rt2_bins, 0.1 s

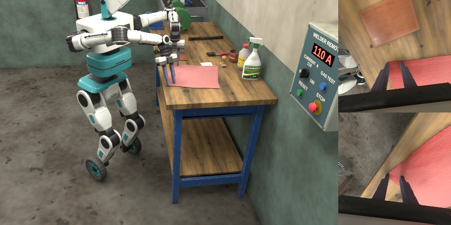R 482 87 918, 34 -10 -94, 31 95 1, 34. L 325 330 915, 1 0 -100, 85 53 1, 34. Camera 1448 -1193 1763, -51 66 -55, 79 61 1

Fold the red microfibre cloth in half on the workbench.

0 128 129 128 127 129 128 204 129 129 128 127 129 128 202
